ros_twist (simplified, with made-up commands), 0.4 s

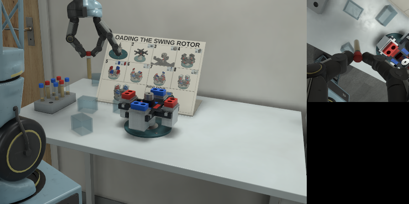R 496 259 259, 4 -3 -100, 79 -61 5, 13, tips 0 -20 176, 30 95 176, 0 17 178, -30 99 175. Base. Camera -213 -663 514, 70 61 -36, 67 -74 3

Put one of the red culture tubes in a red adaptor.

twist: {linear: {x: 0.077, y: -0.173, z: 0.004}, angular: {x: 0.01, y: 0.00, z: -0.37}}
gripper: {position: 0.000}
thumb: {thumb_x: 0.000, thumb_y: 0.000, thumb_z: 0.000}
index: {index_x: 0.000, index_y: 0.000, index_z: 0.000}
middle: {middle_x: 0.000, middle_y: 0.000, middle_z: 0.000}
ring: {ring_x: 0.000, ring_y: 0.000, ring_z: 0.000}
cmd_vel: {linear: {x: 0.000, y: 0.000}, angular: {z: 0.000}}
